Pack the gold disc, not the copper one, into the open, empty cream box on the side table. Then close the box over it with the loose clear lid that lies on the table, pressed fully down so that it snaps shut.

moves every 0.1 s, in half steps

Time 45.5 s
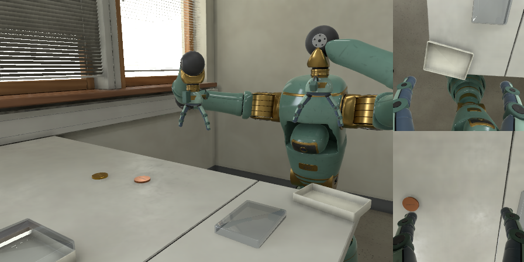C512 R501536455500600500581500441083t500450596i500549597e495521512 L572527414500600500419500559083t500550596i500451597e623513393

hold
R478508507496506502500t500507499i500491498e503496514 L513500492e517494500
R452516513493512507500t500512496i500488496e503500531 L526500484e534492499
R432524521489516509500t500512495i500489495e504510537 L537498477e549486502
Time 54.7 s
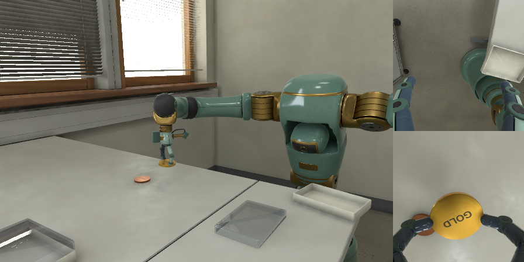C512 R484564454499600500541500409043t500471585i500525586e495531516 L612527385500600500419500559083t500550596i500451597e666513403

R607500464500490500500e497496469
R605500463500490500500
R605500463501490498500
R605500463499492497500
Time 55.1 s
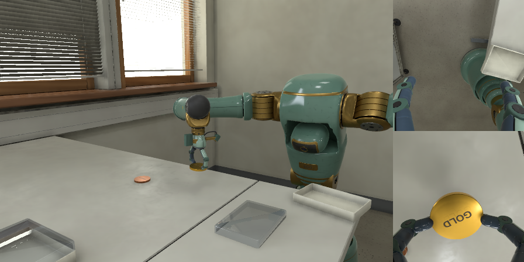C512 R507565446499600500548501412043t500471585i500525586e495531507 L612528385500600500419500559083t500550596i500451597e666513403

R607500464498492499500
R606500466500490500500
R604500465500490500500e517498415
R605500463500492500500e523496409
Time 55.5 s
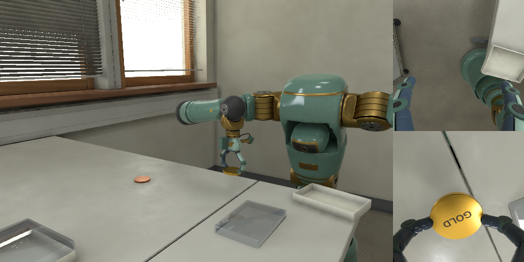C512 R530566438500600500554500416043t500471586i500525586e497532491 L612527385500600500419500559083t500550596i500451597e666513403

R604498465500492500500e532498408
R604498465500490500500e542500407
R606498466498490499500e550498410
R606500466498492499500
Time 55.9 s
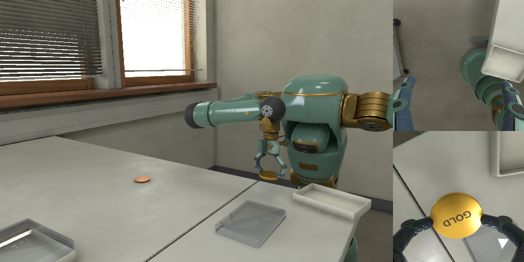C512 R553566430500600500559500419043t500471586i500525586e506531471 L613528385500600500419500559083t500550596i500451597e666513403

R603500466500492500500
R601500465500490500500
R598500468498492499500
R587498472498492499500
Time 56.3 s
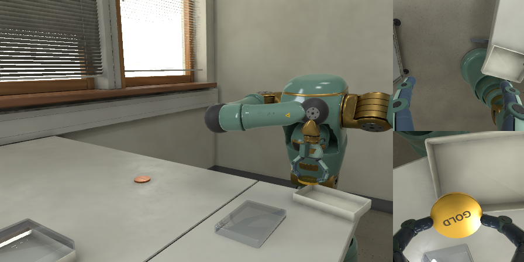C512 R575566422500600500564500423043t500471586i500525586e521531454 L613528385500600500419500559083t500550596i500451597e666514403

R564498481
R542498488500496500500
R521498495
hold
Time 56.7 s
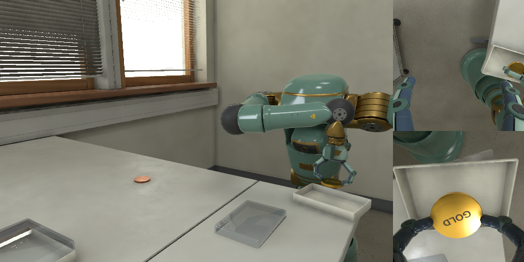C512 R585567418499600500567500425043t500471586i500525586e530531448 L613528385500600500419500559083t500550596i500451597e666513402

hold
hold
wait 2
R497498505
hold
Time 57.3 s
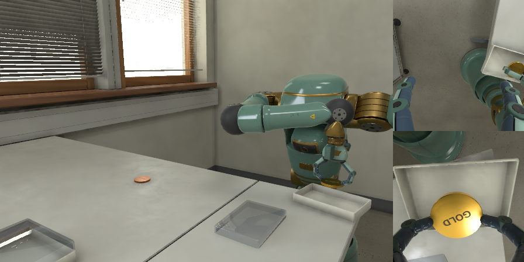C512 R585567418500600500567500425043t500471586i500525586e530531448 L613528385500600500419500559083t500550596i500451597e666513402

hold
hold
R510506514t500524488i500470475
R520520524500502500500t500525487i500469474
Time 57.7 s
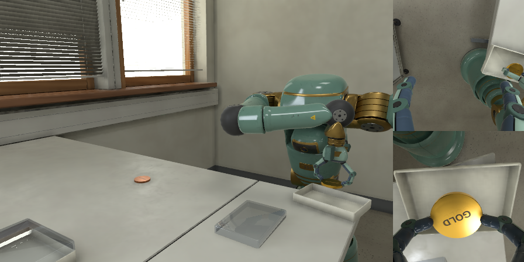C512 R586568420500600500566500425043t500471586i500525586e530531448 L613528385500600500419500559083t500550596i500451597e666513402

R516534519i500469473
R504542508t500525486
R501538503
R499532502t500525485i500469474
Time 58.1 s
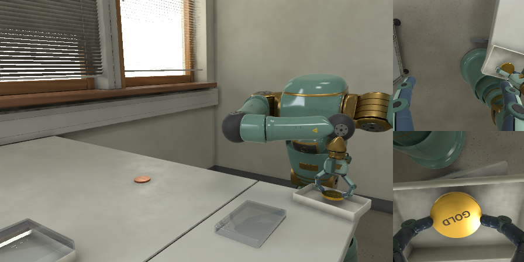C512 R588577421500600500566500425043t500471587i500525585e531536448 L613528385500600500419500559083t500550596i500451597e666514402

R501524503
R499518502t500523489i500473482
Rt500508498i500488496
Rt500499502i500501501
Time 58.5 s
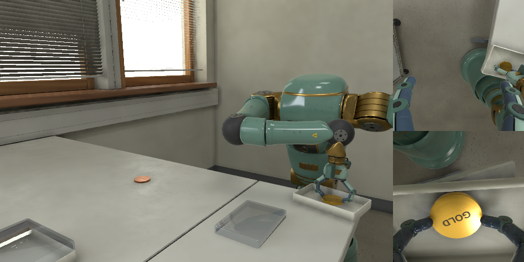C512 R588579421500600500566500425043t500470586i500525585e531538448 L613528385500600500419500559083t500550596i500451597e666513402

R499504502t500497504i500503501
R498500503t500496507i500505502
hold
hold
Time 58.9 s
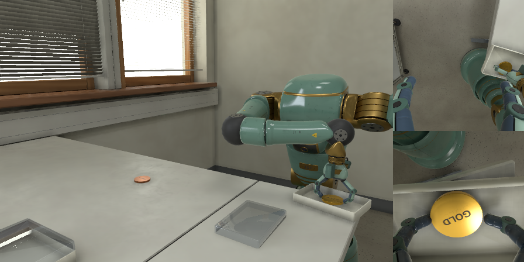C512 R588579421499600500566501425050t500468590i500529586e531538448 L613528385500600500419500559083t500550596i500451597e665514402

hold
R501504503t500497502
R501500503t500498501
R501480503t500499500
R496458502
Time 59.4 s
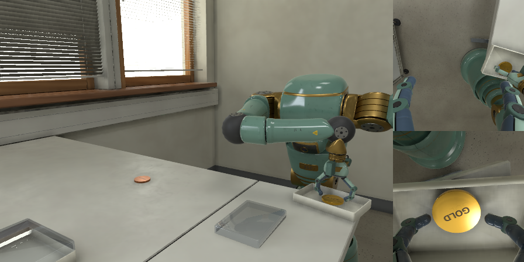C512 R588576421499600500566501425051t500467591i500529587e531537448 L613528385500600500419500559083t500550596i500451597e665514402

R480444494t500500499i500505503e484464506
R460442484500496500500t500500498
R437454476500494500500t500499498i500504502
R419472466500492500500
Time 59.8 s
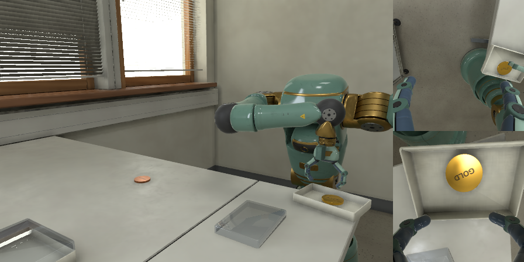C512 R577566417500600500568500427056t500467589i500534589e526530450 L613528385500600500419500559083t500550596i500451597e666513402

R410486462500490500500
R408496461498490499500t500499500
R408502461498490499500
R408504461500488500500
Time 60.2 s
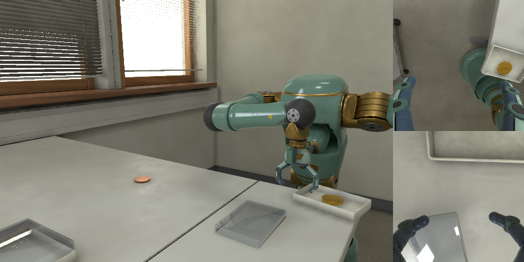C512 R557566407500600500574500432057t500466589i500534589e518530456 L613528385500600500419500559083t500550596i500451597e666513402

R408504461499488502500
R410504462499490502500
R416504467500490500500
R428504470500492500500
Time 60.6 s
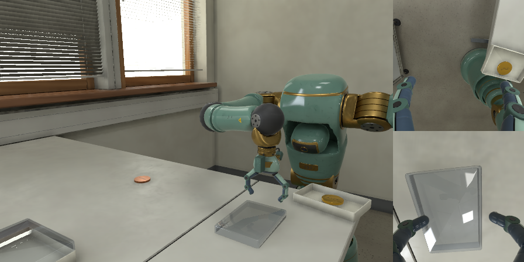C512 R538567399500600500579500438057t500466589i500534589e516530458 L613528385500600500419500559083t500550596i500451597e666513403

R447502478499494502500
R465500488499496502500
R483498496500498500500
R494498501
